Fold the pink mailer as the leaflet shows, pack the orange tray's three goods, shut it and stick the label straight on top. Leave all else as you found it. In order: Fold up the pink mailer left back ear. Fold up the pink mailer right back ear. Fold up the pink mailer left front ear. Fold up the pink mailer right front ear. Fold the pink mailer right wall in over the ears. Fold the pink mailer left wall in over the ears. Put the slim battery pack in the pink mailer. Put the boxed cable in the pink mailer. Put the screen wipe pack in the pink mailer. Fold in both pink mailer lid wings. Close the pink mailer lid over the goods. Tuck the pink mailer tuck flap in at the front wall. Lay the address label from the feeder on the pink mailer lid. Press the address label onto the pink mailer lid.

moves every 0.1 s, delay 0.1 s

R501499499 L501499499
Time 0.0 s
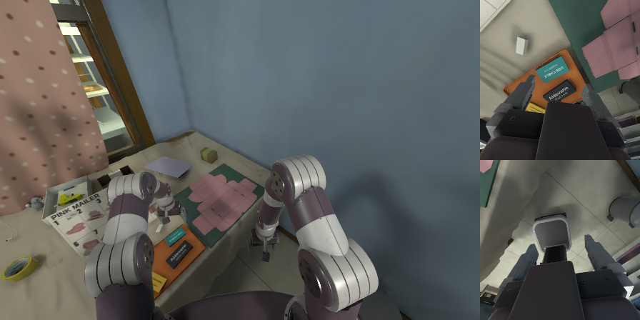C539 R523690327500600500600500509094e528565308 L416697365500600500600500509094e429588320 E494538

B501498502
B504493508
B509485515
B513477523
R503501501 B518471530
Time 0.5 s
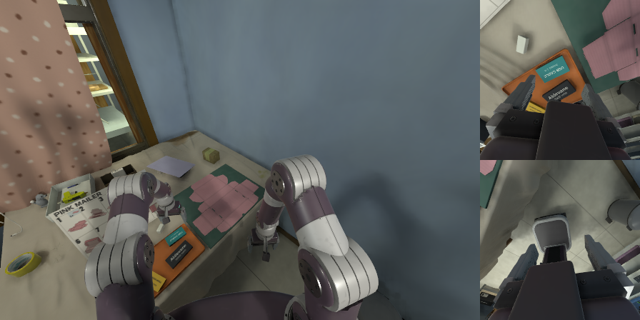C539 R524689327500600500600500509094e530565309 L417697365500600500600500509094e430588321 E494538

B522465537
B526458544
B528454549
B532450553
B534446557
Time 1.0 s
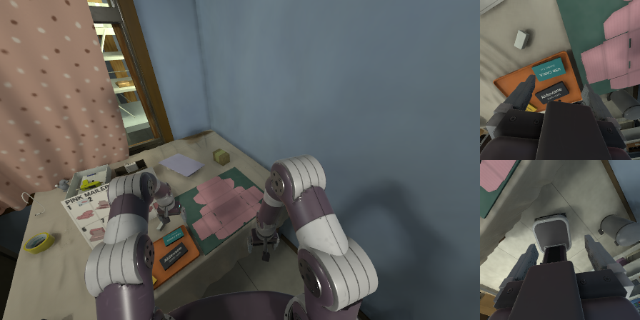C539 R523690327500600500600500509094e527565307 L416697365500600500600500509094e428588321 E494538

B536444559
B537442561
B538441563
B538441563
B537442561
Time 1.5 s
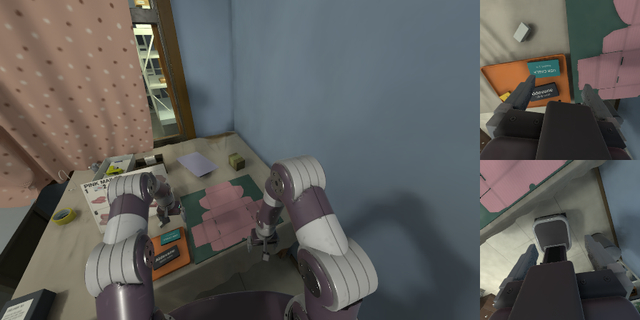C539 R523690327500600500600500509094e526565306 L416697365500600500600500509094e427588320 E494538

L499499499 B535444559
B533448555
B531451552
B527456546
B524462540
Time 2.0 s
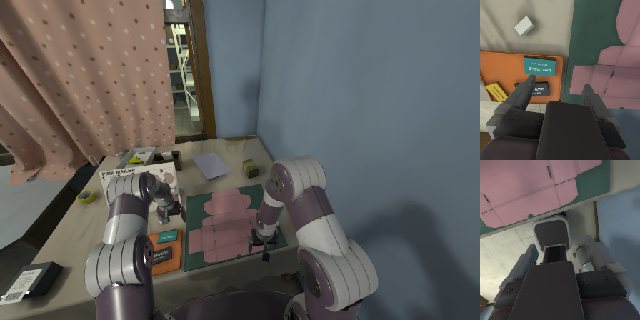C539 R522690326500600500600500509094e527565308 L415697365500600500600500509094e428587320 E494538

B520467535
B515474528
B512480520
B507488512
hold
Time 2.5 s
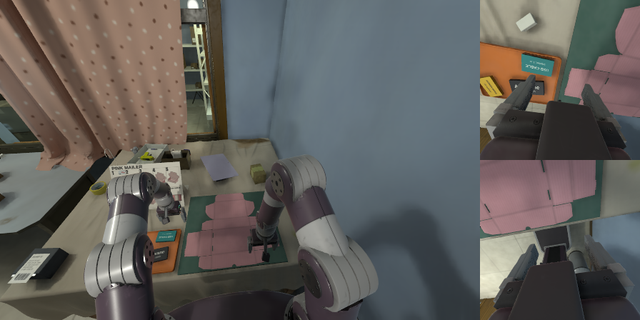C539 R522690326500600500600500509094e527565308 L415697364500600500600500509094e428587320 E494538

hold
hold
hold
hold
hold
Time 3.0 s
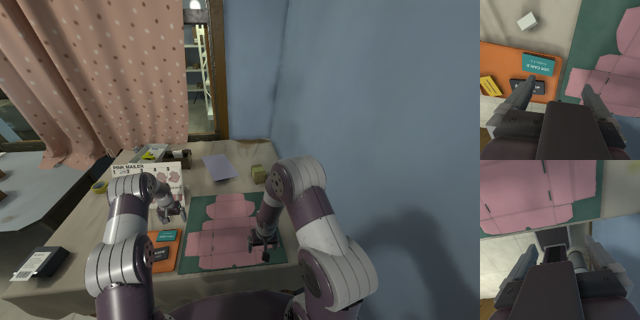C539 R523690327500600500600500509094e528565308 L416697365500600500600500509094e429588320 E494538

hold
hold
E501502
E506517
E515541
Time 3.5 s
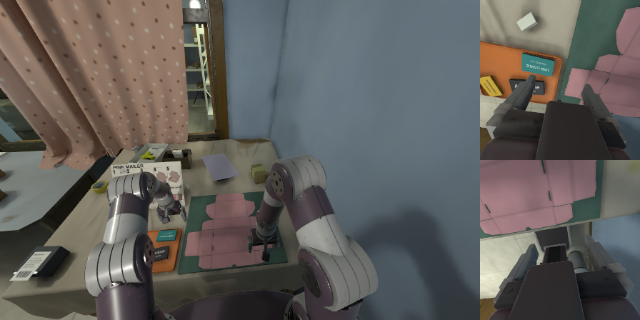C540 R523689326500600500600500508094e529565308 L417697365500600500600500508094e429587321 E494539

E523560
E523561
E516542
hold
hold
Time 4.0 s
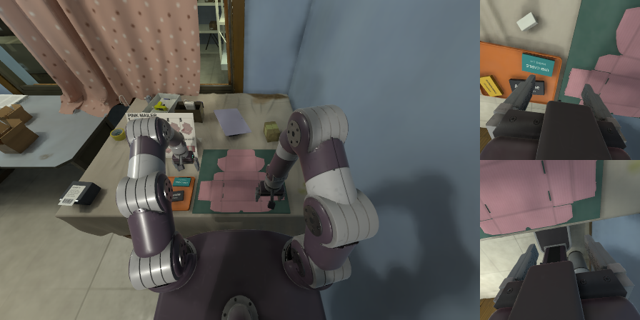C555 R533684325500600500600500499094e536559306 L430691374500600500600500499094e439582329 E500554

hold
hold
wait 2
R508513522500500499460 L512511501500500501460
R515527545500500499460 L524524503500500502460
R520533554500500499460 L528529507500500502460
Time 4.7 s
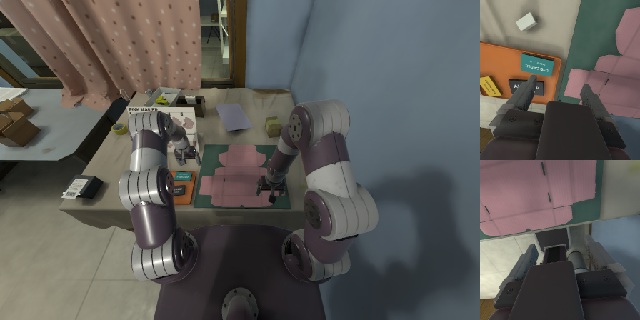C555 R534686329501600500600499498086e537562310 L433693375500600500600500498073e440583331 E500554

R521533553501500498460 L528527507501500501460
R519533552501500498460 L528527505501501501467
R517532553502500498483 L527526505501501502500
R517531554502500498500 L524524505
R516530552 L521521504
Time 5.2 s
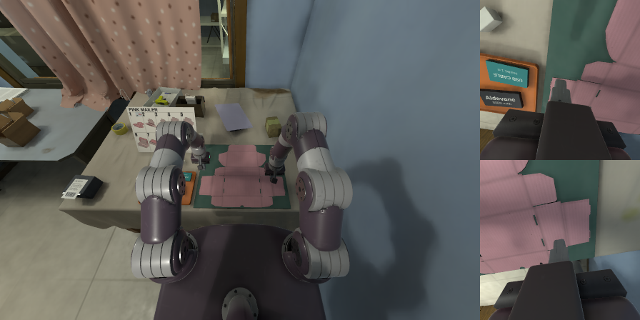C555 R545706360503600499600497498000e545589330 L449710378496600500600504497000e452599336 E500554

R514527544 L518518503500500501500
R511521533502500498500 L513513502
R506511518 L507506500
hold
L500499498
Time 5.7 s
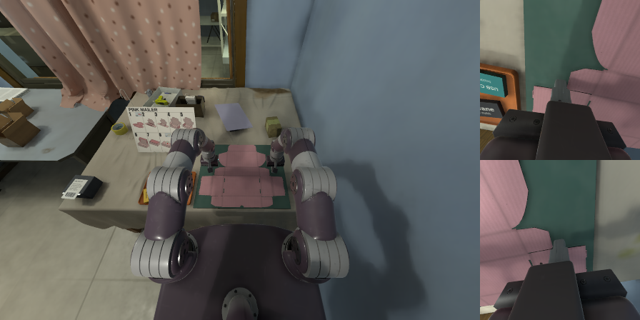C555 R551718377505600499600495498000e547604335 L456718379494600500600506498000e456605336 E500554

hold
hold
hold
hold
R500498500 L500498499
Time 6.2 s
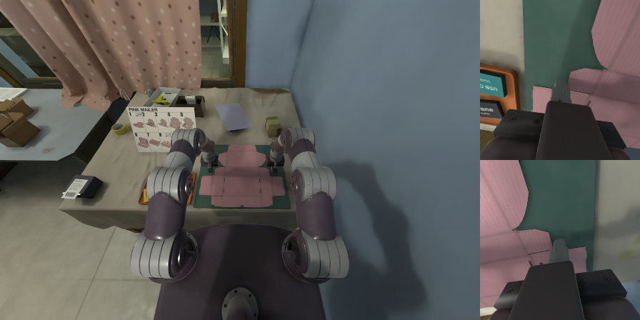C555 R551717378505600500600495498000e547604335 L456718379495600500600505498000e456605337 E500554

hold
hold
hold
R499508499 L500506501
R498516500 L500513503
R498516500 L500514502
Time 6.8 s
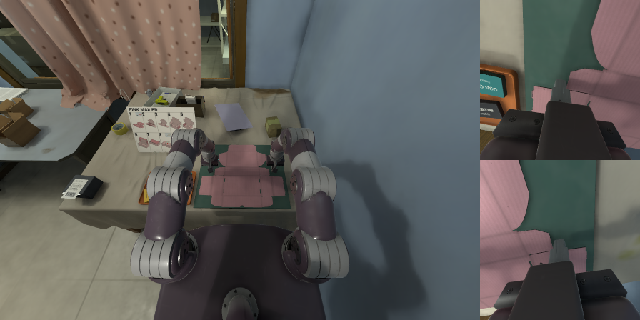C555 R551719378505600500600495498000e547605336 L456719380495600500600505498000e456606337 E500554

R498511500 L500510500
R496505499 L502504499501500500500
R495502498 L505501499
R494502498 L507500499
R495502498 L506499500
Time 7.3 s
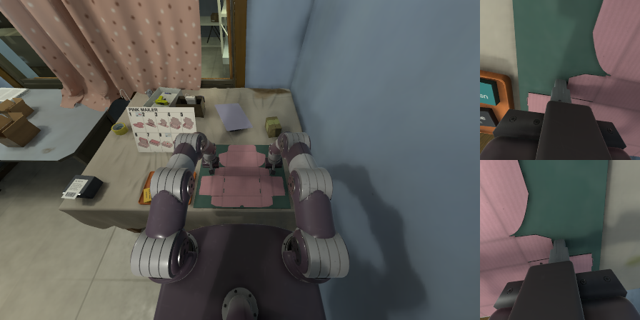C555 R550724379506600500600494498000e546610337 L457724381494600500600506498000e457611338 E500554

R496502498 L504499500
L504498500
L504497500
L503494500
L503491500
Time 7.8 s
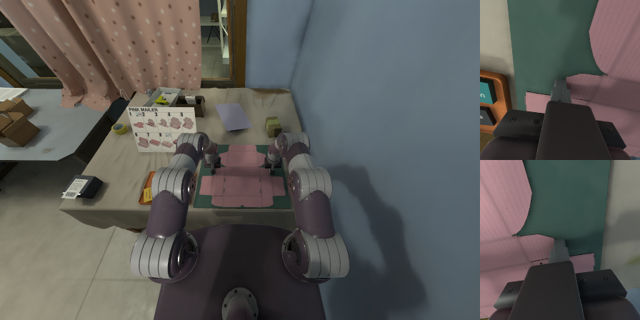C555 R549723379506600500600494498000e545610337 L459723381494600500600506497000e458611338 E500554

L504489500
L505488500500500496500
L505486500500500493500
L507485500500500490500
L509486500500500489500
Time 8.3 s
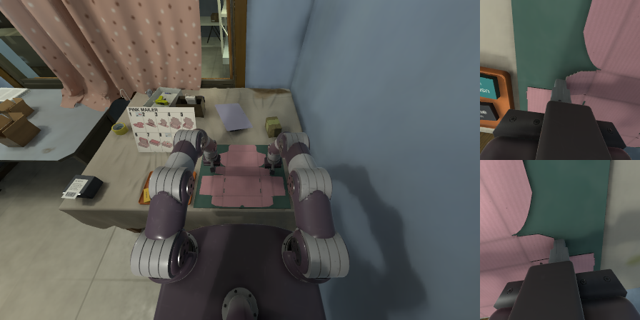C555 R549723379506600500600494498000e545610337 L460717381500600500600500497000e456604337 E500554

L512487499500500490500
L516488499500500491500
L521491498499500492500
L525495498499499493500
L525498500500499494500
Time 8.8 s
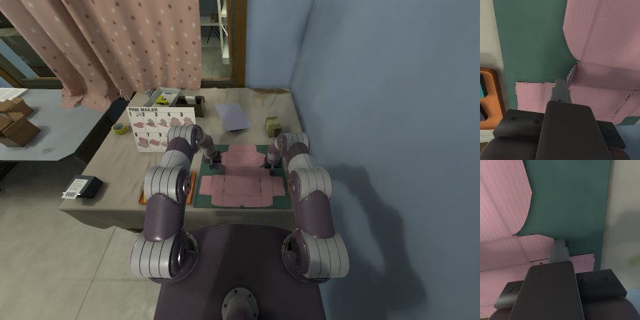C555 R549723379506600500600494498000e545610337 L467711381515599500599485497000e455601336 E500554

L525501500500500494500
L523506499500500495500
L522510499500500497500
L518513499
L514515499
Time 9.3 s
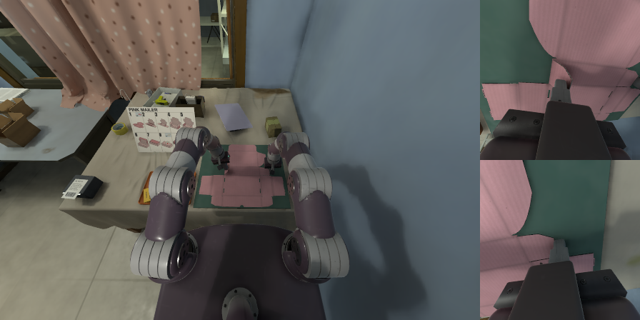C555 R549723379506600500600494498000e545610337 L480713381523597499597477498000e461604336 E500554

L510516498501500499500
L506515498
L503511499
L501507499
L500504499
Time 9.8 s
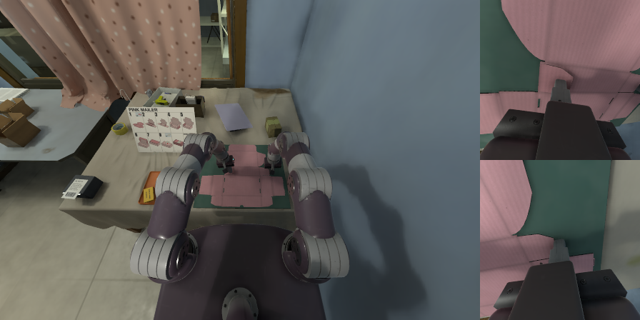C555 R549723379506600500600494498000e545610337 L486721380524597500597476498000e464611337 E500554

R497502498 L500504499
R495502498
R494502498
R493500498
R493497498
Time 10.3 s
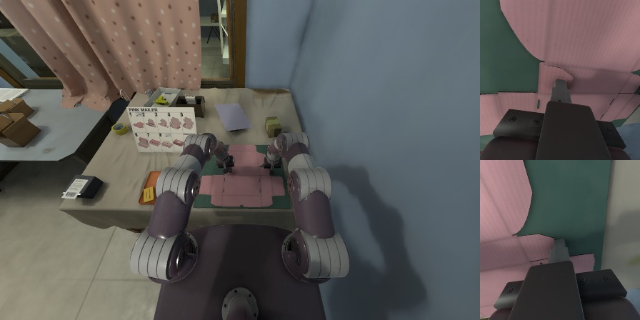C555 R548724379506600501600494498000e544611337 L485722381524597500597476498000e464612337 E500554

R493493498
R494489499500500502500
R493487499500500505500
R492486500500500507500
R490485500500500510500
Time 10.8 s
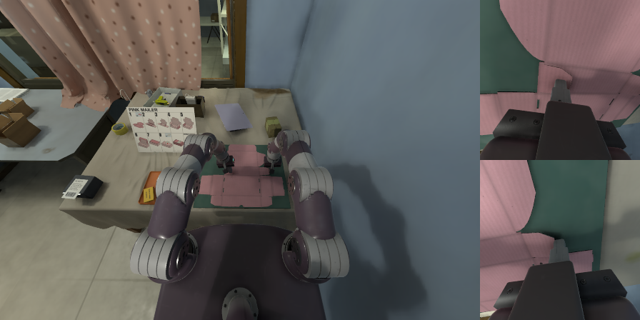C555 R547719379503600501600497498000e545605336 L485721381523597500597477497000e464612337 E500554

R488485500500500512500
R484487499500500510500
R480490499500500508500
R475493499499500508500
R471497500499500508500
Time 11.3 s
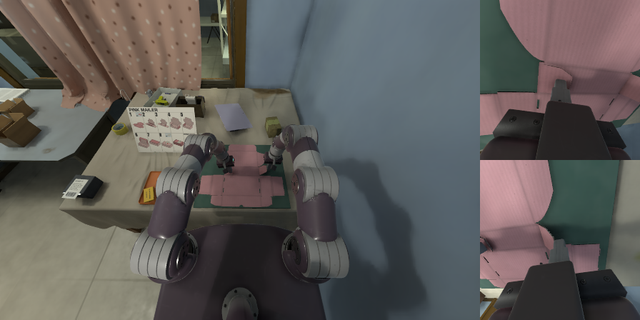C555 R540711380487599501599514498000e546600336 L486722381523597500597477497000e464612338 E500554

R472500501500500507500
R474501500501500506500
R476505499500500504500
R477509499500500503500
R480513499
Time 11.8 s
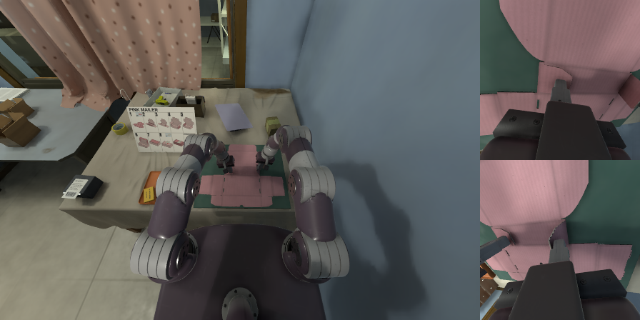C555 R526713380477597501597523498000e541603336 L486721381524597500597476497000e464612337 E500554

R485515499
R490515499
R494514499
R498510499 L501502499
R499506500 L500500499
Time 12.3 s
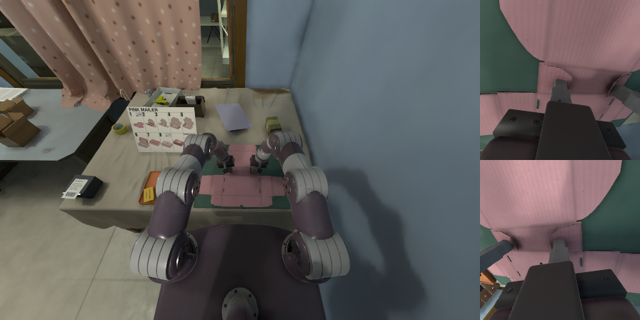C555 R520721379476597501597524498000e538610336 L486721380524597500597476497000e464612337 E500554

R500503500 L499492499
R500502500 L497484499
R501494500 L491477500
R503485500 L485474500
R509477499 L482472499
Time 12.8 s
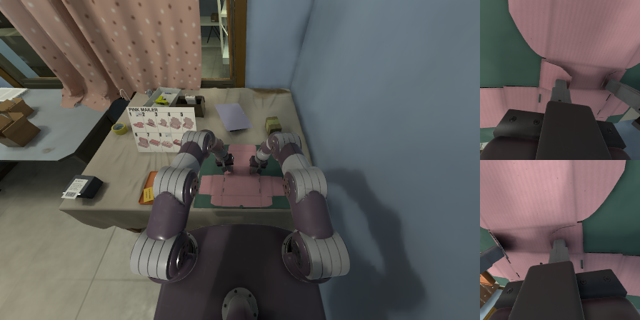C555 R520720379476597500597524498000e538608336 L483714380524597500597476498000e462603336 E500554

R515474497 L480474494
R518474497 L478482478
R519476495 L475491463
R522482480 L473499454499500504500
R525490462 L473505452499500507500
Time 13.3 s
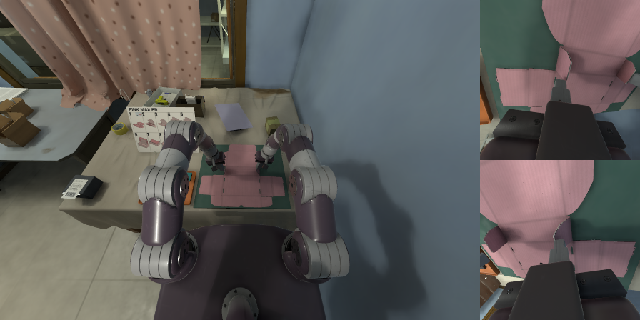C555 R529707377476597501597524498000e545594332 L471705370524597501597476498000e455589331 E500554

R526498454500500497500 L474510451499500508500
R526506453499500493500 L476513452499500509500
R526512452499500491500 L477517453500500508500
R525515452499500491500 L480520455500501507500
R521517453499500492500 L487520461
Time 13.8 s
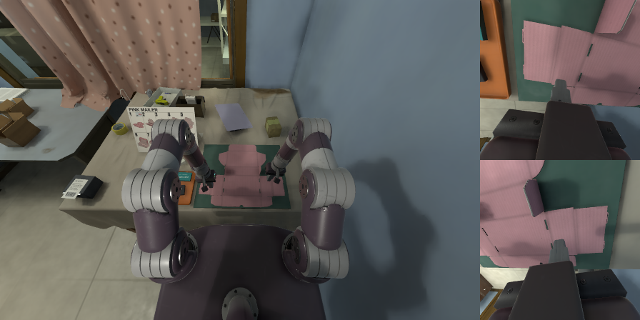C555 R541708355483599501599517498000e549587327 L458711348511599501599489498000e452587326 E500554

R517518455500500493500 L494518470499500502500
R512519460500500495500 L498511481
R506518469 L499503493
R502511482
hold
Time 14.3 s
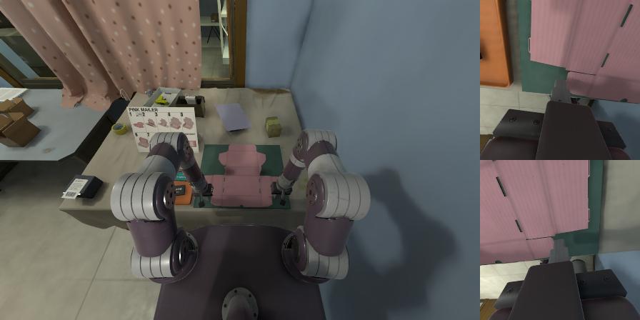C555 R549718334493600501600507497000e552592320 L455718335507600500600493498000e451593321 E500554

hold
hold
hold
R500500498
hold
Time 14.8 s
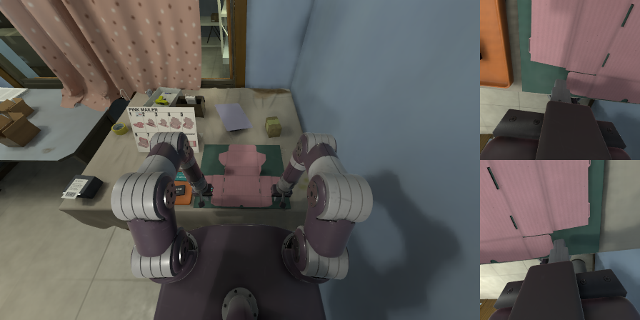C555 R549719333493600500600507498000e552593319 L455718335507600500600493498000e451593321 E500554

hold
R499505498500500498500 L499507501501501502500
R499511498500501497500 L498514502501501504500
R499512499500501498500 L499513502500501503500
R498509499 L500509500
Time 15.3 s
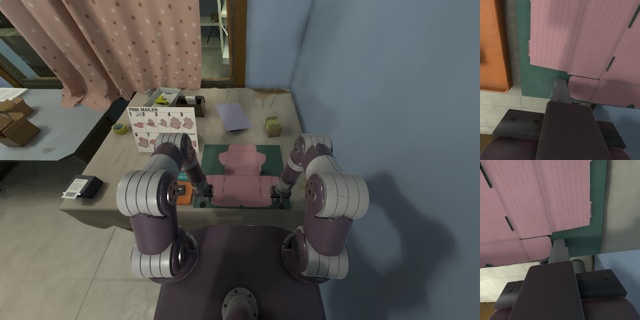C555 R549723332496600500600504497000e550597320 L454723336503600500600497496000e452597324 E500554

R496504499 L502504499
R495502499 L505502499
R494502499500500500500 L507502499
R495501500 L508501499
L508501500
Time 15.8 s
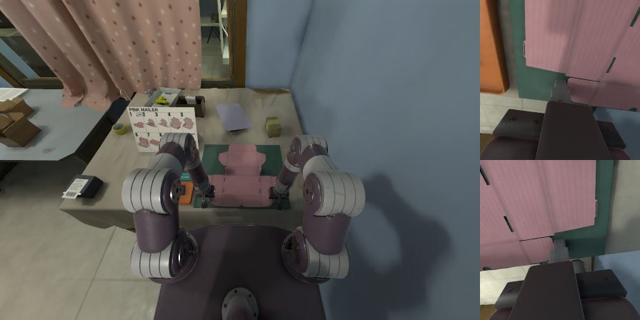C555 R547724332497600500600503497000e549597322 L456724336502600500600498496000e454597325 E500554

R498501501 L507500500
L505498500
L504495500
L504491500
L505488500
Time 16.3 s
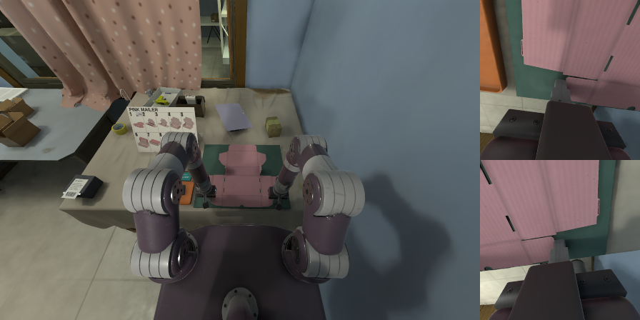C555 R547724332497600500600503497000e549597321 L457722336502600500600498496000e455596325 E500554

L505487500500500497500
L506486500500500496500
L508485501500500496500
L510485501500500495500
L514487501500500493500
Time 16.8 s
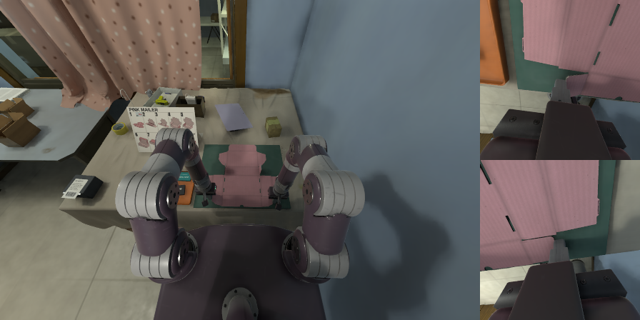C555 R547724332497600500600503497000e548597322 L459715336506600500600494496000e455590323 E500554

L517489501500500492500
L523492500500500492500
L526495499500500493500
L526497498500500493500
L525500499500500494500
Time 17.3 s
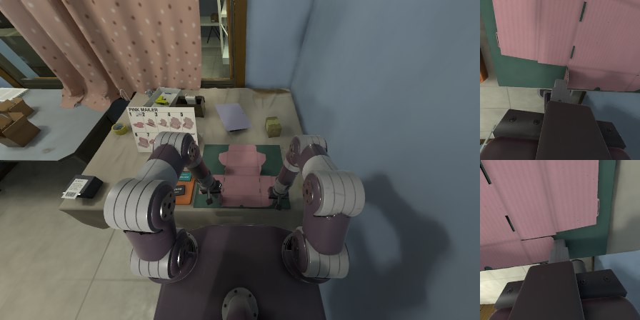C555 R547724332497600500600503497000e548597321 L470711335518598499598482496000e456588316 E500554

L523504499500500496500
L522509500500500497500
L518513500
L514515500
L510515499
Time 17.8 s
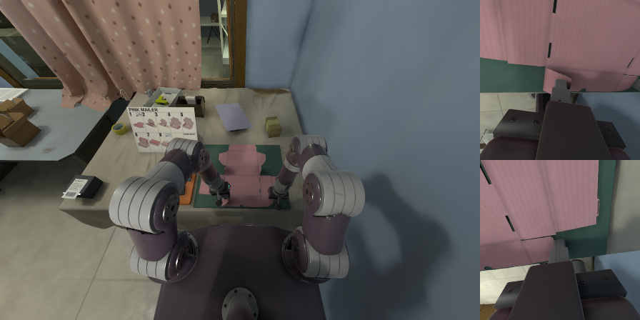C555 R547724332497600500600503497000e548597321 L481716335523597499597477496000e462593315 E500554

L506514498
L502510498
L500507499
L500504500
L500503500
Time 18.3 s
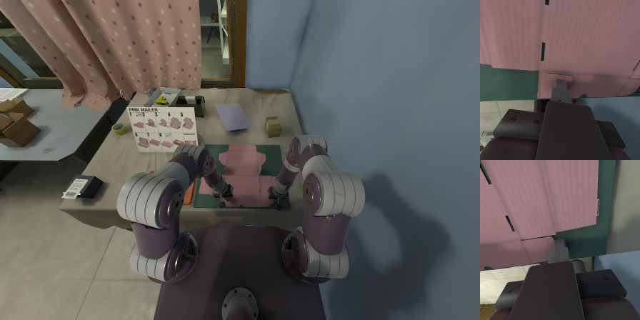C555 R547724333497600500600503497000e548597322 L484722335524597499597476496000e465599315 E500554

R497501501
R495500501
R495498501
R495496501 L500503500500500499500
R495492501
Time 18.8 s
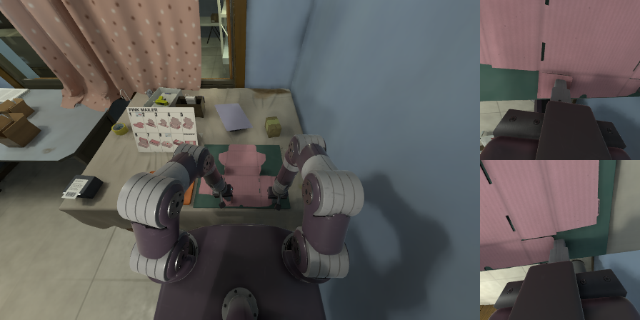C555 R546723332498600500600502497000e547597322 L483721335523597499597477496000e464599315 E500554

R494489501
R494487501500500502500
R493485501500500504500
R491484501500500505500
R489485501500500505500
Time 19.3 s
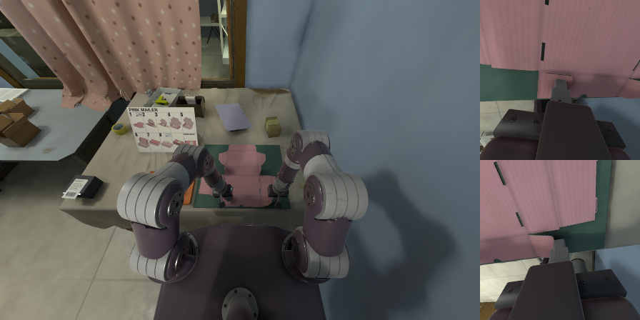C555 R545717333495600500600505497000e547592321 L484722335524597499597476497000e464599315 E500554

R485487501500500506500
R481489501500500508500
R476492501500500508500
R473494501500500508500
R473497501500500507500
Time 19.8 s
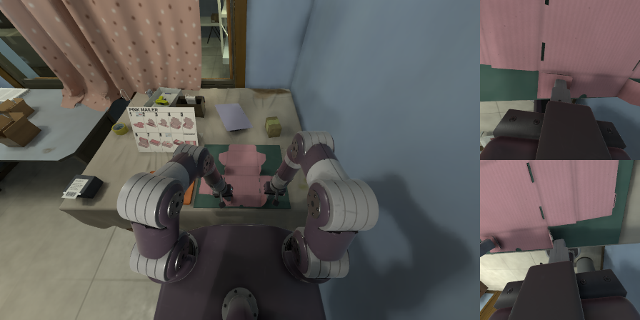C555 R534711333482598500598518496000e545587314 L484721335524597499597476496000e465599315 E500554

R475500501501500506500
R476505501501500504500
R478509500500500503500
R481513500
R485515500
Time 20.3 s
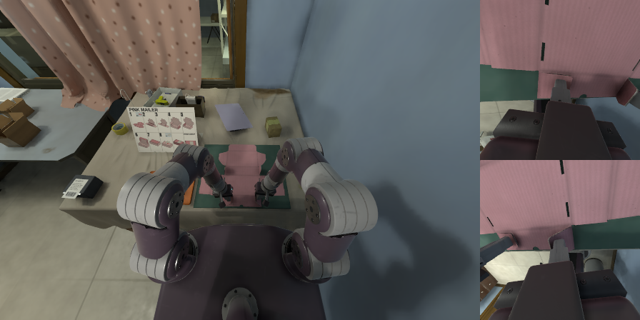C555 R522715334476597501597524496000e538593313 L484721335524597499597476497000e465599315 E500554

R490515499
R494514499
R498511499 L500502500
R499507500 L499499500
L498492500
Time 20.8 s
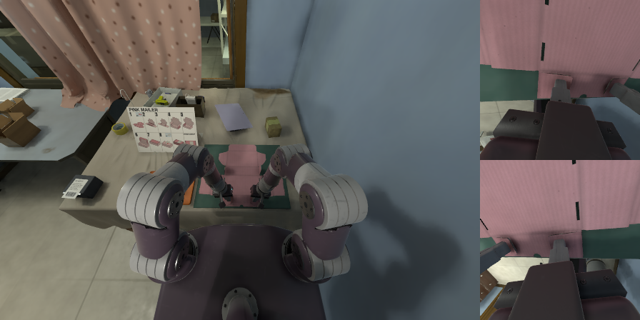C555 R519721334476597501597524496000e536599313 L484721335524597499597476496000e465599315 E500554

R500501500 L496484500
R501493499 L491478500
R503484499 L486475500
R509477499 L483474499
R515474498 L484476500500501500500
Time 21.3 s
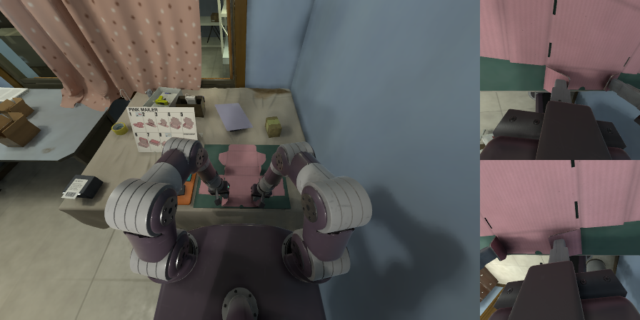C555 R521716333476597501597524496000e538593312 L478710335524597500597476496000e460588313 E500554

R518474499 L495486506502508500500
R517478498e507488499 L508496512504515499500e504499508
R512487493500500498500 L514499515504517499500
R506496487500500496500 L514499516505517499500
R502499484500500495500 L513499515506518498500
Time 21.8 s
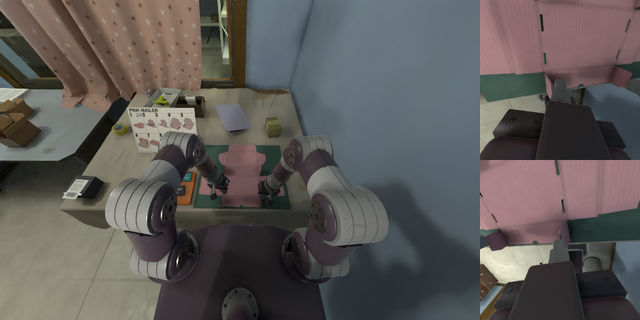C555 R527708330478598502598522496000e541585308 L481708341526597499593475471000e461588315 E500554

R500499483499500495500 L513497515506518498500
R501499484499500495500 L514497515505517498500
R502500486500500495500 L514499515505517498500
R502500487500500495500 L512500512505517498500
R501501488500500495500 L512501510505517498500
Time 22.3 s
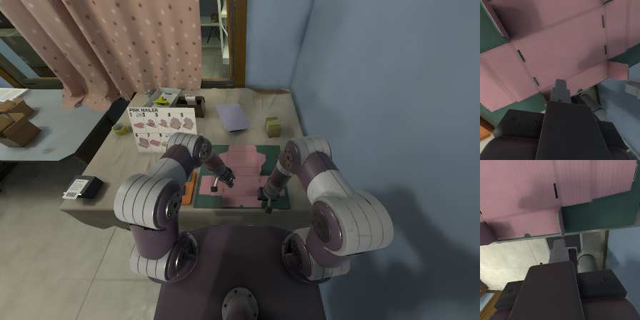C555 R528708323487599501599513496000e539583306 L488707349529596499579476443000e464590317 E500554

R501504488500500496500 L515508513504513498500
R500507489 L519515517503509499500
R500510494 L519525516
R501512498 L517530513501501500500
R501508499 L510521507
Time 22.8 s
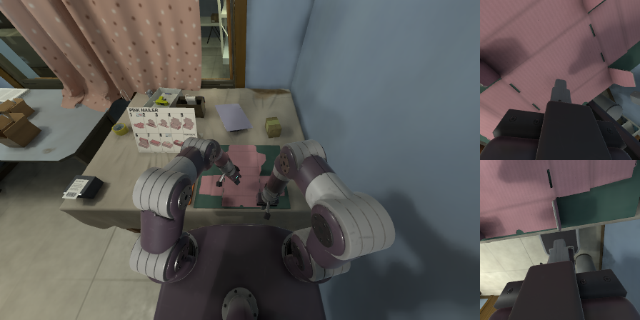C555 R528712319491600501600509496000e536587304 L498718357530595498566478428000e470604323 E500554

R500502499
R499499498
hold
hold
hold
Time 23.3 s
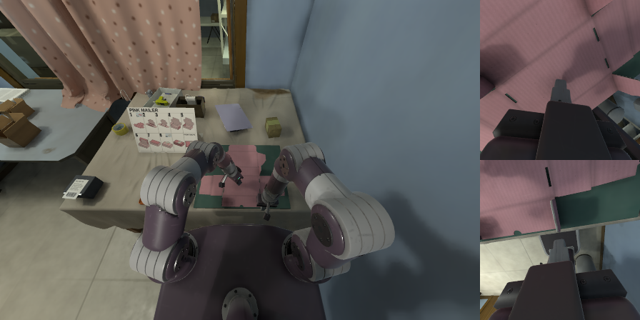C555 R528713319491600501600509496000e536587304 L499719358530595499566478428000e470606323 E500554

R500510502500499500500 L500505499
R501518503 L500510498
R501514502 L500512498
R500504502 L500510498
R499500502 L500507498
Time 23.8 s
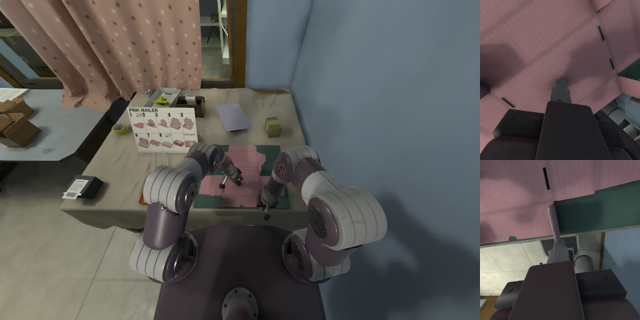C555 R529718320491600500600509497000e536593306 L499723358530595499566478428000e471609324 E500554

R499499505 L500507498500499500500
R500497507
R500494508499501500500
R500489511498502500500
R500487513496502500500
